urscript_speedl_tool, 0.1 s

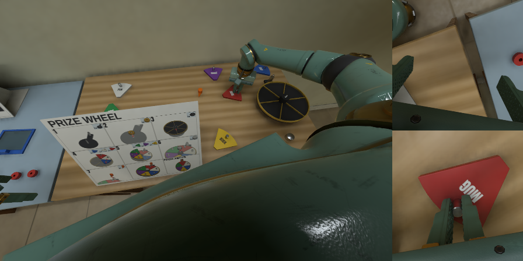R 214 544 492, 0 100 0, -96 0 27, 13. L -548 442 15, 0 100 0, -91 0 41, 110. Base. Camera 568, 0 90 43, 100 0 0

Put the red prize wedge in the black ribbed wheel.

speedl(in_tool([-0.012, -0.007, -0.120, 0.00, 0.00, 0.00]), a=5) # right
rq_move(255) # right
speedl(in_tool([0.000, 0.000, 0.000, 0.00, 0.00, 0.00]), a=5) # left
rq_move(0) # left
set_base([0.000, 0.000, 0.00])
